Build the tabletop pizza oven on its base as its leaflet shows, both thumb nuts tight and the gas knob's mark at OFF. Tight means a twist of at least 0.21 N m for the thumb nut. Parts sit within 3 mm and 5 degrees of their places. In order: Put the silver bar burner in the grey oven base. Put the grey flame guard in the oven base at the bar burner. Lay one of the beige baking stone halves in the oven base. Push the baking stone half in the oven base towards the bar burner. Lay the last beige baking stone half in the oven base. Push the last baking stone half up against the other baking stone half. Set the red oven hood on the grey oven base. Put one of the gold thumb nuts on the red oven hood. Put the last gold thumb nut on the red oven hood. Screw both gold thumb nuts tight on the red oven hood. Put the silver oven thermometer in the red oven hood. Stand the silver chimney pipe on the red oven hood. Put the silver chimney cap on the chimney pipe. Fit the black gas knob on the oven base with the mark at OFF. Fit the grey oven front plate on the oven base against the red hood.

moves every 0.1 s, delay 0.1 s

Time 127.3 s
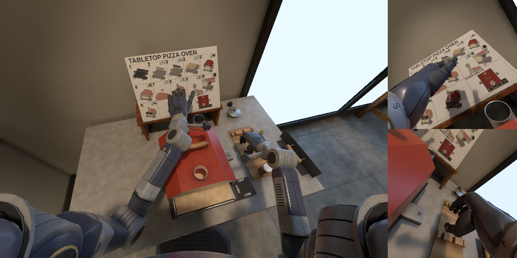C553 R560656338496598520483480596034t515522624i521571625m504571625r487572622l473574609e566631229 L488622375503569572513571431000t565405580i523420605m505416611r487422606l469431591e449633257 E500553

hold
Lt504504502i500499503
Lt512527518i500493513m500496504r500507498l500502500
Lt502559536i500482518m500489509r501523488l502511496
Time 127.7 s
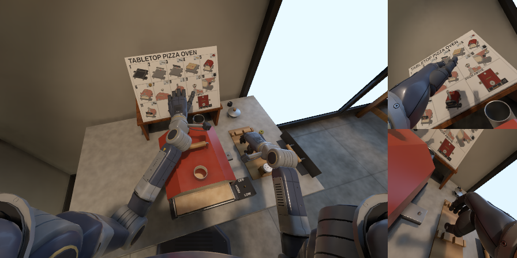C553 R560656338496598520483480596034t515522624i521571625m504571625r487572622l473574609e566631229 L488622375503569572513571431000t570411584i523417610m505415612r487423606l469432591e449633257 E500553

Lt470584541i501477513m501483511r502534473l506523486
Lt442581526i501484506m501486509r502528469l508526475
Lt454550509i500495501m501492504r502514476l510517475
Lt472525498i500500501m500495502l506506484
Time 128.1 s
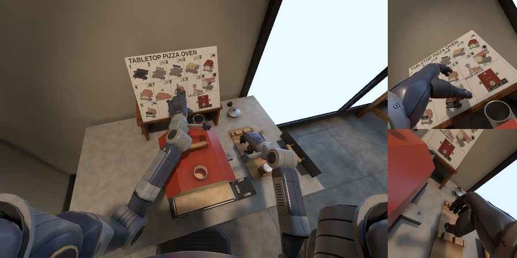C553 R560656338496598520483480596034t515522624i521571625m504571625r487572622l473574609e566631229 L488622375503569572513571431095t523506625i524395624m506397625r490458571l478460564e449633257 E500553

Lt489509497r501501494l502501494
Lr500501496l501500497
Lt497497501i500504501m500502500
L493501496499503501500t499488501i500512501m500511500
